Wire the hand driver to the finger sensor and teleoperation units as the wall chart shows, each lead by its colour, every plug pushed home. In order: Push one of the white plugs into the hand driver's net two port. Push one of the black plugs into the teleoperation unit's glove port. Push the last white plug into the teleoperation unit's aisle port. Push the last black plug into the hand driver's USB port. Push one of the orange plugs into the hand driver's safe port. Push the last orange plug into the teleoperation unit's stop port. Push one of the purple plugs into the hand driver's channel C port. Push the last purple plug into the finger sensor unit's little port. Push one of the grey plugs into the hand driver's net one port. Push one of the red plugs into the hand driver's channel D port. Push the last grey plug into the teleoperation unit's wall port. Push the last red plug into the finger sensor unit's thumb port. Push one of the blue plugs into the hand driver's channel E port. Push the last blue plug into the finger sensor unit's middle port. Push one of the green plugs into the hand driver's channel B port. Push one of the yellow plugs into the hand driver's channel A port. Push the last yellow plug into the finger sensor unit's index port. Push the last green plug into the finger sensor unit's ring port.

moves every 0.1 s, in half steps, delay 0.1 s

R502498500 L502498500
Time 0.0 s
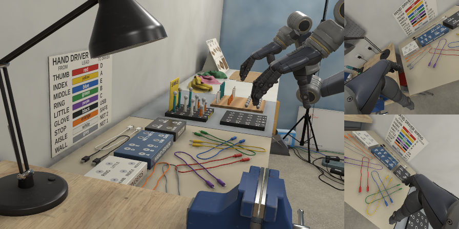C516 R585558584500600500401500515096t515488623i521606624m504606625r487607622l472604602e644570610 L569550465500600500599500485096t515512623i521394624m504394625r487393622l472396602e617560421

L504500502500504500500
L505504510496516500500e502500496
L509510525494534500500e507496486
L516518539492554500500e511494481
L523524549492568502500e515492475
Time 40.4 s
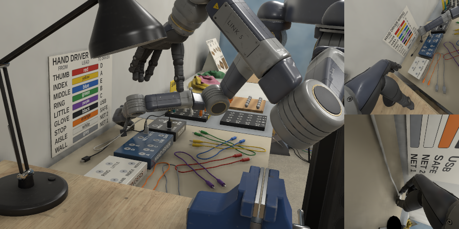C516 R464622618532565570409500542004t515533625i516559626m507543574r490540566l479539559e548581590 L498541460495600498569502428096t515512623i521394624m504394625r487393622l472396602e560539401

R502496500m500500497r500500497l501501498
R504482498m500500497r500500497l500500498
R506464498498498502500m500500497l500500498
R510438501484498507500m500500497r500500497l500500498
R514416501467498514500
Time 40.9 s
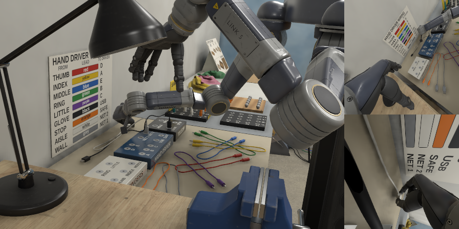C516 R465617617530567568409500541004t515533624i516560626m507544568r491540561l479540555e551582592 L498541460495600498569502428096t515512623i521394624m504394625r487393622l472396602e560539401

R516410503455496520500t501507498i501493498m500500497r499501498l500501498e521502523
R516414505449496521500t501509497i501491497e515498525
R516420505447496521500t501510497i502490497m500500497r500501498l500501498e509496521
R520426503447496521500t501511496i502489496m500501498r500501498e507494516
R528434500447496521500t501513496i502487495e511498513
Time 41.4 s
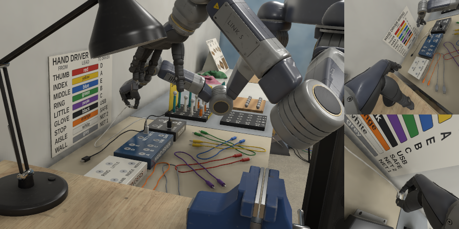C516 R468595617513594532407500537004t515533624i516559626m507544565r490541558l478541552e555582597 L498541460495600498569502428096t515512623i521394624m504394625r487393622l472396602e560539401

R538444494445496521500t501514496i502486495m500501499r500501499l500501499e518504509
R553460489445496521500r500501499
R563476485445496519500
R567496484445496519500r499501499
R567516484443496519500
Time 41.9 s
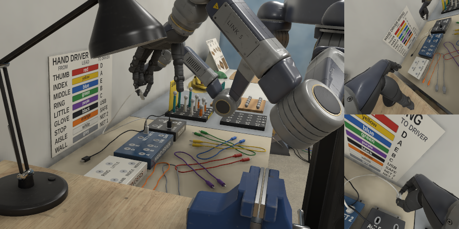C516 R480584612493598481406499533004t515534624i516559625m507545563r490542556l478542551e564587595 L498541460495600498569502428096t515512623i521394624m504394625r487393622l472396602e560539401

R561542485443494517500
R549564489447494515500
R528578494461498512500
R512578499480500507500
R504558500492500502500
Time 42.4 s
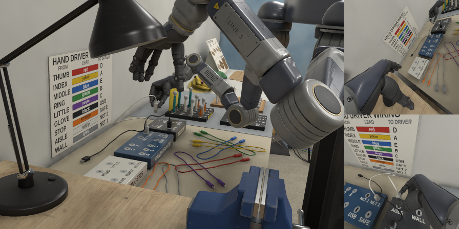C516 R492596608481579442405500530004t515534624i516559625m507545563r489543556l478542551e575593584 L498541460495600498569502428096t515512623i521394624m504394625r487393622l472396602e560539401

R502534500
R502516500500500500500t501512496i502488496m500500499
Rt501507498i501492498
Rt501506498i501493498m499500500r500500501
Rm500500502l501499501
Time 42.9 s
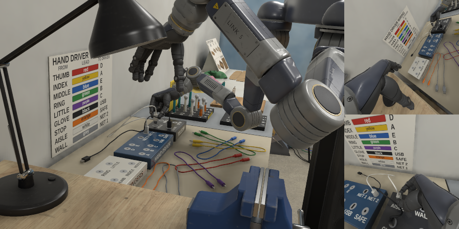C516 R492605608481577439405500530004t515533624i516560626m507545563r489543556l478542551e577594581 L498541460495600498569502428096t515512623i521394624m504394625r487393622l472396602e560539401

hold
R502500500m500499502r500500501l501499501
R502504498496502502500
R502506498494504502500
R502506498
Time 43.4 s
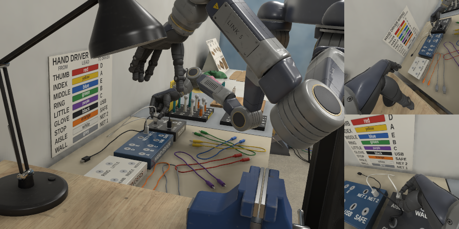C516 R492606608480575437405500531004t515533624i516560625m506544565r490542557l479541552e577594580 L498541460495600498569502428096t515512623i521394624m504394625r487393622l472396602e560539401

R502506500
R502506500
R502506500
R502506500
hold
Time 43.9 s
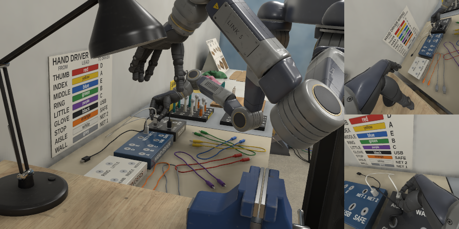C516 R492608608479575437405500531004t515533624i516560625m506544565r490542557l479541552e578594579 L498541460495600498569502428096t515512623i521394624m504394625r487393622l472396602e560539401

hold
Rt501510498i502490497l500500501
R502502500t501516495i503484494
R502506498t502524491i504476490m500501499l500501500
R502512498t502526489i504473488r500500499
R500516498t503529488i505471486m500501498l500500499
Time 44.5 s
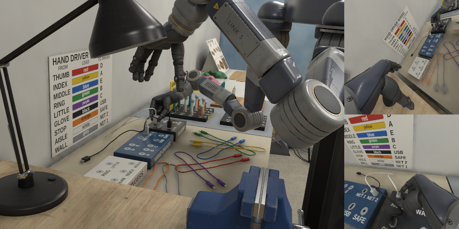C516 R492608608479575437405500531003t516534624i517559625m506544565r490543558l478541553e578594579 L498541460495600498569502428096t515512623i521394624m504394625r487393622l472396602e560539401

R502516498l500500499
R504520496r500501499
R504522496
R502522498
R500520498
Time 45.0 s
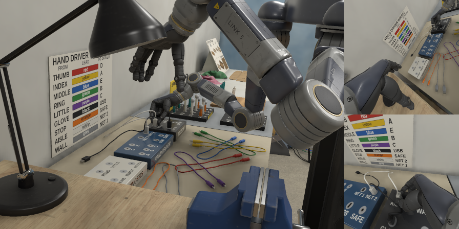C516 R492611607478575437405499532003t516534624i516559625m506545563r490543556l478542551e578594578 L498541459495600498569502428096t515512623i521394624m504394625r487393622l472396602e560539401

R500520498
R502522496
hold
hold
hold
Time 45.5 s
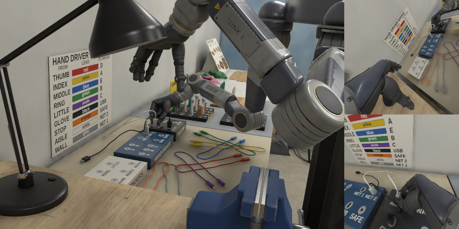C516 R492611608478575437405499532003t518534624i516558625m506545563r490543556l478542551e578594578 L498541459495600498569502428096t515512623i521394624m504394625r487393622l472396602e560540401

R502510498
R500502498
R500498498
R502496498
R502496498
